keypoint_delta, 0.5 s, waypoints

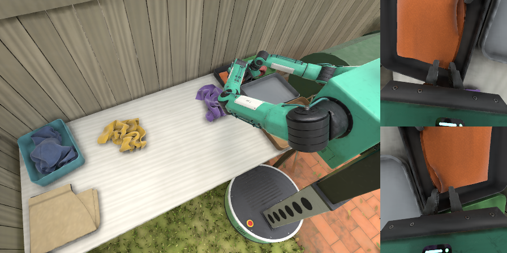R 411 1019 1059, -20 95 22, -42 -28 86, 21. L 301 1021 1006, -4 96 29, 42 28 -86, 21. Base. Camera 1067, 2 85 53, 100 -2 0

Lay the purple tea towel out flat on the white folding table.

R496433506518503463504507492 L497431506518504464504507492 B500500500
